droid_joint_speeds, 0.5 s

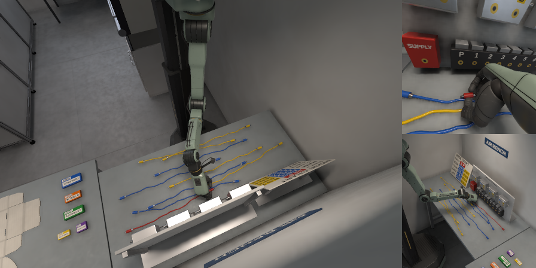R joints 36 11 86 23 -64 2, 606 -241 863, 19 36 -91, 83 -56 -5, 7, tips 22 37 129, 24 75 131, 8 52 90, -13 49 80. Torso joints 739. Base. Camera 796 -404 1968, -42 24 -87, 51 86 -1

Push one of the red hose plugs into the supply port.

[-0.02, 0.07, -0.12, 0.00, 0.05, 0.00, 0.94, 0.000, 0.000, 0.000, 0.000, 0.000, 0.000, 0.000, 0.000, 0.000, 0.000, 0.000, 0.000, 0.000, 0.000, 0.000, 0.000]
